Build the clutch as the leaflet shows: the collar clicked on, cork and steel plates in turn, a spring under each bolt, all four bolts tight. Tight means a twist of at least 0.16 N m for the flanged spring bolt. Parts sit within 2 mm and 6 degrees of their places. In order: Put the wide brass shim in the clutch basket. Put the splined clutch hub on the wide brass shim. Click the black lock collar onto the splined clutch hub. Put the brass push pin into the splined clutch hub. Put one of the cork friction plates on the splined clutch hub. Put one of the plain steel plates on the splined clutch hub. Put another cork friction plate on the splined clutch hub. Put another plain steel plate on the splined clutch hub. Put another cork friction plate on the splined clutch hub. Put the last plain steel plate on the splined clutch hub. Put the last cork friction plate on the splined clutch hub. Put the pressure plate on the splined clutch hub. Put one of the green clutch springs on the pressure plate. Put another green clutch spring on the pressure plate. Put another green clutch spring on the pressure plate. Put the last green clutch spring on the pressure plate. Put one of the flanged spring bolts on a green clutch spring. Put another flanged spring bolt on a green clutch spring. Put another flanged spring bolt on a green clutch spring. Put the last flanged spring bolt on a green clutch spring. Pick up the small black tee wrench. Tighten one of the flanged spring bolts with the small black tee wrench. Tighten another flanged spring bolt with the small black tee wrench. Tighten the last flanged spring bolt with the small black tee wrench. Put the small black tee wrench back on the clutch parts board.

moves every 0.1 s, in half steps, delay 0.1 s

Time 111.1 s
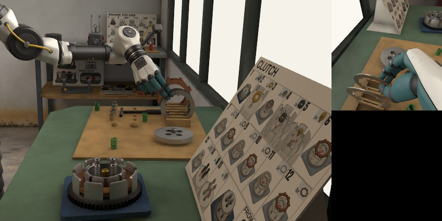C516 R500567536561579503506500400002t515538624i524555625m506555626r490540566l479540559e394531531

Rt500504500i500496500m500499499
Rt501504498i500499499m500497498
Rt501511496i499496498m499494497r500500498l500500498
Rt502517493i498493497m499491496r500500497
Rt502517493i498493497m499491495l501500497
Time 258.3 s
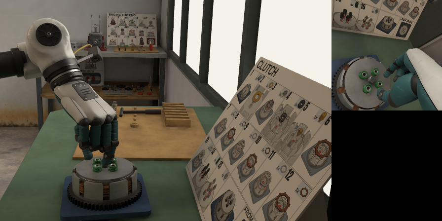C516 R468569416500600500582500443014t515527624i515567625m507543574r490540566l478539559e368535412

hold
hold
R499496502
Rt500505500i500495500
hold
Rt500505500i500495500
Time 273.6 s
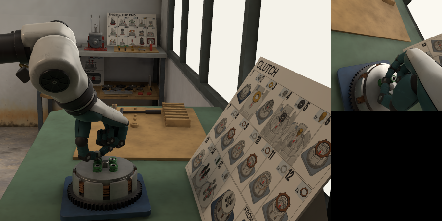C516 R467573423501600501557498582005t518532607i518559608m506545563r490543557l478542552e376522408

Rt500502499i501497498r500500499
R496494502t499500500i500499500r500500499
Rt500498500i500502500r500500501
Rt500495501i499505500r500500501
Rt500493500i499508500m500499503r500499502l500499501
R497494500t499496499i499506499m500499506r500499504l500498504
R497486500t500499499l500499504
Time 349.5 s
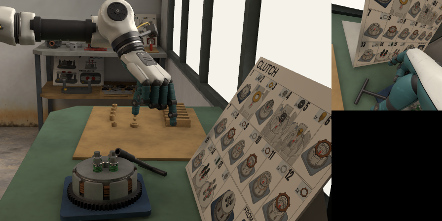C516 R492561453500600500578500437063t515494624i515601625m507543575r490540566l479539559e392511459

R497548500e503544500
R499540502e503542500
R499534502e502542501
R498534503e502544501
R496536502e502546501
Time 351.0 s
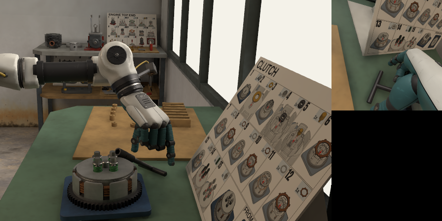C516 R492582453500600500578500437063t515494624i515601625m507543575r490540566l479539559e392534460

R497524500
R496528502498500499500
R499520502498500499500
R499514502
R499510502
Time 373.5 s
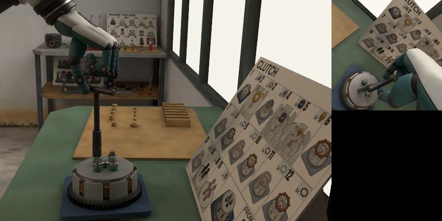C516 R466539423500600501600500496004t516532622i517558623m507544571r490540563l479539556e372527426

R496494499517620495500t500500501i499500501m500500497r500500497l501501498
R494496501515620491500t500498501i499502501m500500497l500500498
R494496501512620489500i499502501m500500497r500501497l500501498
R493498502510622485500i500500501r500501499l500501499
R493498505505620484500i500500501m500500501r500501500l500500501
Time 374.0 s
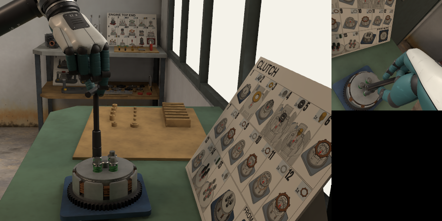C516 R466539423515599508545501411008t515529623i516561624m507544567r490541559l479541553e375525445

R495498506502618484500t501499500m500500502r500500502
R495496506498596486500t501500501m500500503r500500503l500499503
R496494505499552492500m500500503
R496496502500516497500t501500501r500500502l500500502
Rm500500502
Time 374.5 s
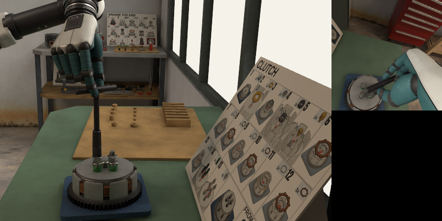C516 R466539424526596495482500402009t515528624i516562625m507544570r490541562l478540556e382519452

Ri499500500r500499502l500500501
R498494503499496502500r500500501
R502492501499460507500i500500499
R501488498500418513500t500499500i501501500m500500499r500501499l500500499
R501482496498392516500t500497500i501503500
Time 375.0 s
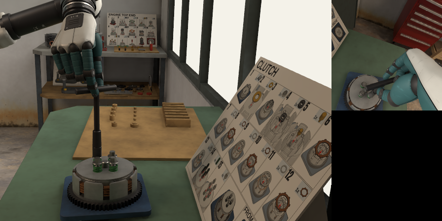C516 R466538424522598502509500400010t515528625i516562625m507544571r491541564l478540557e379522450

R500480497495384516500t500493500i500509501m499500500l501500500
R502480501490378515500t500489500i499514500m500500502r500499501l500500501
R503480502486376514500t500492500m500500502r500500502l500500502
R502482504483376509500m500500502
R501486506481374505500m500500502r499500502
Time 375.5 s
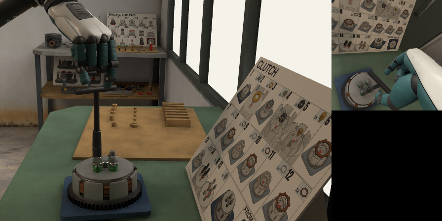C516 R467534423502600505592500460027t515518625i515576625m507544572r491541564l478540558e375526434

R498492506480376502500l501500501
R496494505481374498500
R495496506484376495500
R493496505486376492500
R493496502487376487500
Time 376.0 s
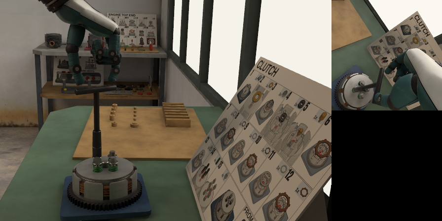C516 R466533424507599490576501565028t515517625i515576625m507544574r490541566l479540559e376521413

R493496499491380485500
R494506498495384483500
R495524496500390484500
R495534496502414488500
R498522503501490498500
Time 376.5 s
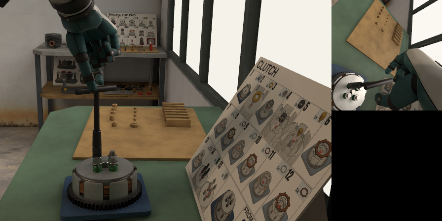C516 R466538423526596503490500600028t515517625i515577625m507544574r490541566l479540559e384512407

R499506507500566510500
R498498506502606517500
R499494504506616518500
R503496502510622516500
R506496502513626513500
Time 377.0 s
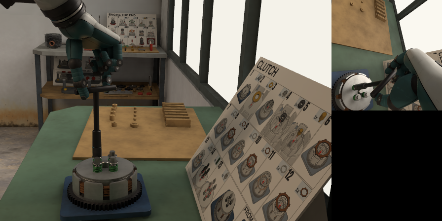C516 R466539423510599491566500575028t515517625i515577625m507544574r490541566l479540559e375521410

R504496501515626510500
R502496501516626505500
R498496499516624502500
R496496499517624498500
R496496499518626494500
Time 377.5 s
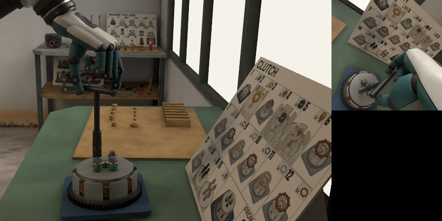C516 R466539423501600504597500475028t515517625i515577625m507544574r490541566l479540559e372527430

R494498501515628491500t500500499
R494498501512626489500
R495498503510624485500
R493498505505624484500
R495496506501620483500
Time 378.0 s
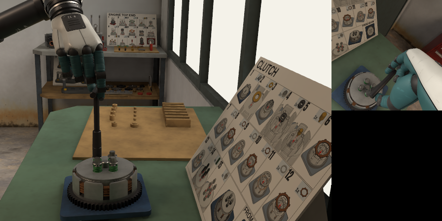C516 R466539423520598505521501402028t515517624i515577625m507544574r490541566l479540559e377524449

R496492505499554492500
R500486500498464506500t500501501
R498482496498404516500
R498478496493386518500
R500480500490380515500
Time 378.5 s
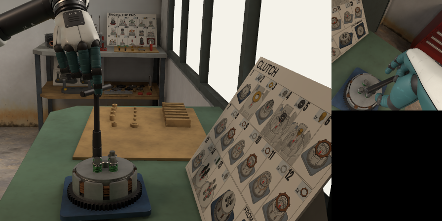C516 R466536423515599508545500411028t515517625i515577625m507544574r490541566l479540559e376525446

R505482504486378514500
R503482505483376512500t500499500
R502484507482374506500
R498490506482374503500
R496494505482374501500
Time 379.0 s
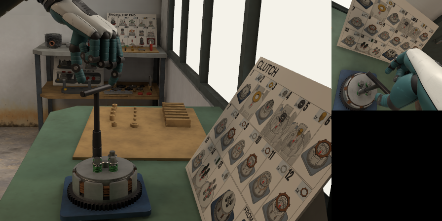C516 R467533423500600499600500499028t515517625i515577625m507544574r490541566l479540559e374525426

R495496503482376496500
R495496503485376490500
R493498502487378487500
R493496502491378485500
R493504499494382485500
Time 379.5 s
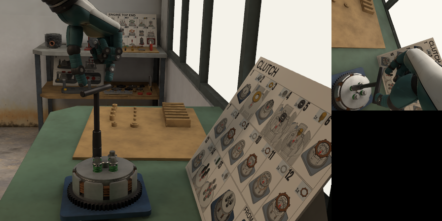C516 R466533424516598491546501589028t515517625i515577625m507544574r490541566l479540559e378517408

R495520496498388483500
R495534496501404486500
R497524500502474497500
R501508506501554508500
R498498506502602517500
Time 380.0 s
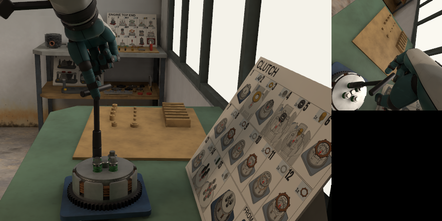C516 R466539423524597499506500600028t515517625i515577625m507544574r490541566l479540559e381514406

R498494506505616517500
R502496504509620515500
R505496504512624514500
R504496501514626511500
R503496500517624508500t501501499
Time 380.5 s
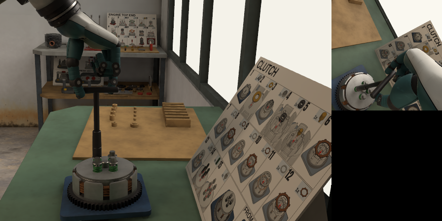C516 R466539423503600494590500544029t515517625i515577625m507544574r490541566l479540559e373524417

R498498499519626502500
R497496498517626498500
R496496499517626495500
R496496502515624491500
R494498501512624489500
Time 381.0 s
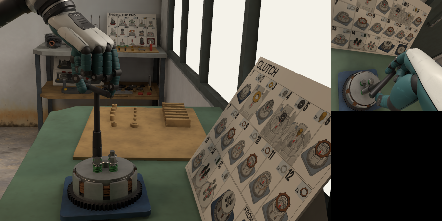C516 R466539423506599509579500438028t515517624i515577625m507544574r490541566l479540559e373527438

R493498502510624487500t501500501
R493498505507624482500
R495498506502624481500
R496492505
R499486502499482504500
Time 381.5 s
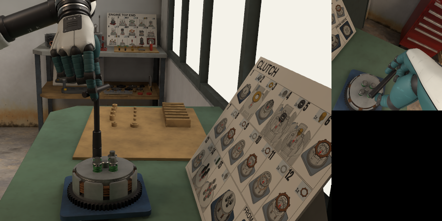C516 R466539423525597498494500400028t515517625i515577625m507544574r490541566l479540559e381521451

R500484497498414516500
R498480496493386518500
R500478500490382515500t499500500
R503480502487380513500
R503482505486376512500
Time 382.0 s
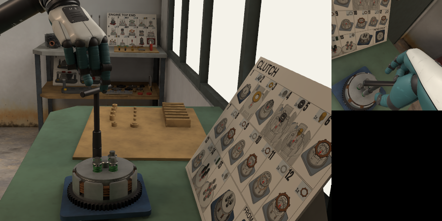C516 R466535423507599508575500434028t515517625i515577625m507544574r490541566l479540559e375526440

R501484506483374509500
R499490504481376505500
R498494506480376499500
R495496506482376496500
R493496505486376492500
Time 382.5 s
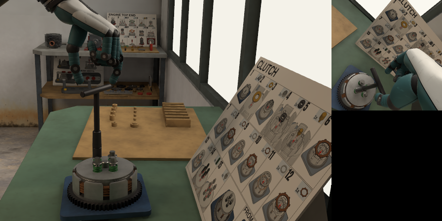C516 R466533424502600493592501538028t515517625i515577625m507544574r490541566l479540559e375523418

R493496502487376487500
R494498501488378486500
R494502498492380484500
R494516498497388485500
R495532496501396486500
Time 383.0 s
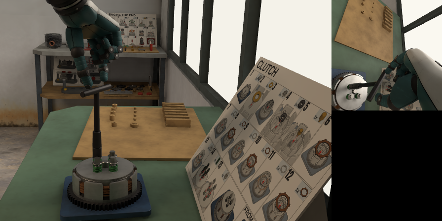C516 R466535423524597497511501599028t515517625i515577625m507544574r490541566l479540559e381514406

R496528499503426490500
R497510500502464494500
hold
R496496502
hold
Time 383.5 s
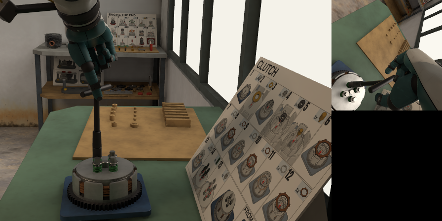C516 R466539423528596507478500597028t515517625i515577625m507544574r490541566l479540559e386511407

hold
hold
hold
R497498500
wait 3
R499496504499526504500
R499496504498550509500
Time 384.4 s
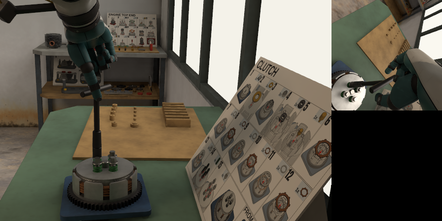C516 R466539423528596506479500598028t515517625i515577625m507544574r490541566l479540559e385511407

R498496506500562510500
R499496504500566510500
R501496506503584512500
R503496505504604514500
R502496504509618515500
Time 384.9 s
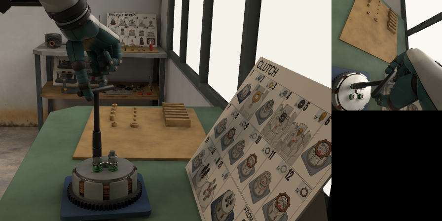C516 R466539423516598492542500591028t514517625i515577625m507544574r490541566l479540559e376519409

R502496504513624513500
R502496501517624508500t501500499
R500496500516624505500
R498496499517626501500
R498496499517626498500t501500500
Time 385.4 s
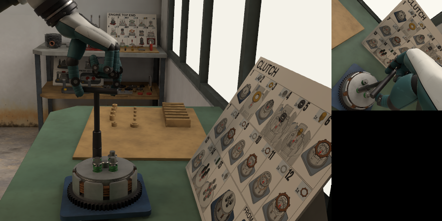C516 R466539423500600499600500504028t515517624i515577625m507544574r490541566l479540559e372527427

R496498499516624492500
R494498501515626491500
R493498502513626487500
R493496505510624485500
R493498505504622482500
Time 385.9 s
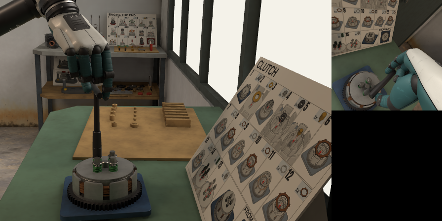C516 R466539423514599508548500412029t515517624i515577625m507544574r490541566l479540559e375525446

R495498506501614483500t501501501
R496492505499546494500
R500486500498458509500
R500484497496402518500
R500480497493386518500t500500499
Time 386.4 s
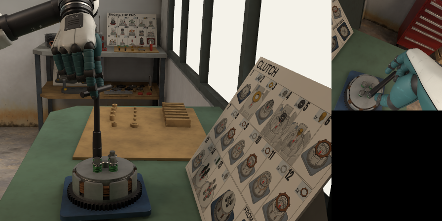C516 R466538423520598503517499401028t516518625i515577625m507544574r490541566l479540559e377524448

R500480500492380517500t499499499
R503480502489378514500
R503484505484374510500
R502486507482376506500
R498490506480376502500
